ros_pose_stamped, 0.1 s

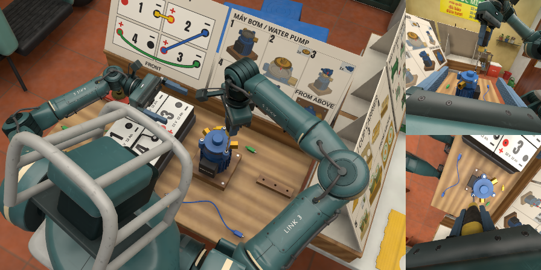R 438 -63 314, 0 2 -100, 74 67 1, 29. L 464 130 244, 0 -100 -1, -100 0 1, 110. Base. Camera -98 -231 1163, 48 22 -85, 47 -88 3
right_pose: {position: {x: 0.4376, y: -0.0634, z: 0.3136}, orientation: {x: -0.404, y: -0.915, z: -0.008, w: 0.005}}
right_gripper: {position: 0.0288}
left_pose: {position: {x: 0.4642, y: 0.1295, z: 0.2438}, orientation: {x: 0.503, y: -0.500, z: 0.497, w: 0.500}}
left_gripper: {position: 0.1097}
base: {forward: 0.0000, left: 0.0000, turn_left: 0.000}

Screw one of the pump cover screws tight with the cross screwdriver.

right_pose: {position: {x: 0.4384, y: -0.0627, z: 0.3086}, orientation: {x: -0.475, y: -0.880, z: -0.004, w: 0.006}}
right_gripper: {position: 0.0001}
left_pose: {position: {x: 0.4648, y: 0.1294, z: 0.2434}, orientation: {x: 0.504, y: -0.499, z: 0.496, w: 0.501}}
